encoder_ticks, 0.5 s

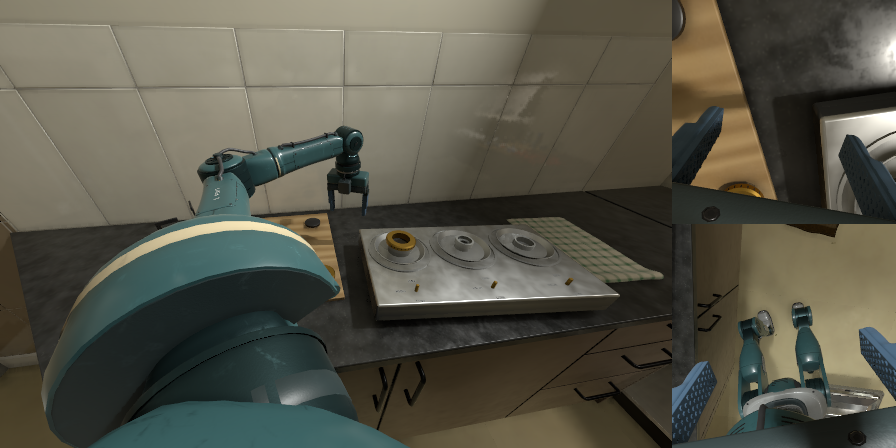R joints 140 21 -97 70 -48 115 -124, 403 -107 479, 0 0 -100, 0 -100 0, 110. L joints 73 85 -67 83 86 -93 39, 404 579 141, 6 4 -100, 67 -74 1, 90. Torso joints 407. Base. Head 60 34. Camera 73 77 494, 41 72 -56, 87 -50 0
3643,2285,942,2849,1506,3354,640,110,2878,3019,1289,2992,3024,995,2495,90,407,0,0,2048,2733,2439

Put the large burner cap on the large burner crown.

3643,2285,942,2848,1506,3355,640,110,2848,3005,1293,2734,3027,999,2361,90,407,0,0,2048,2733,2439
